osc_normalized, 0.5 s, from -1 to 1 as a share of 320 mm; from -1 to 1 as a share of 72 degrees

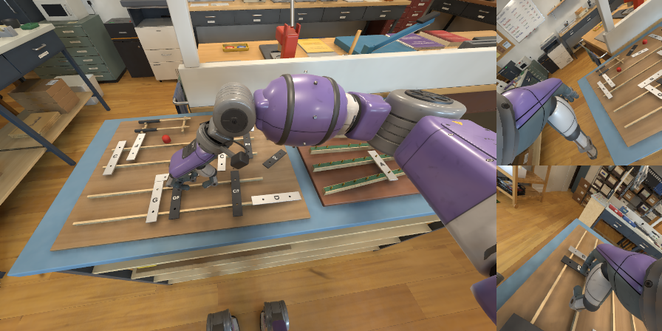R 393 84 59, -2 1 -100, -2 100 1, 16, tips 17 25 107, 17 69 108, 6 43 74, -10 40 66. L 353 444 262, 0 0 -100, -100 0 0, 96, tips 15 12 123, 21 -106 124, 4 -106 125, -13 -107 122. Base. Head -8 52. Camera 171 -11 412, 61 -9 -79, -14 -99 0

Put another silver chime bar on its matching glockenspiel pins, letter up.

[-0.010, 0.313, -0.031, -0.005, -0.008, 0.002, 0.66, 0.000, 0.000, 0.000, 0.000, 0.000, 0.000, 0.000, 0.000, 0.000, 0.000, 0.000, 0.000, 0.000, 0.000, 0.000, 0.000, 0.000, 0.000, -1.00, 0.000, 0.000, 0.000, 0.000, 0.000, 0.000, 0.000, 0.000, 0.000, 0.000, 0.000, 0.000, 0.000, 0.000, 0.000, 0.000, 0.000]
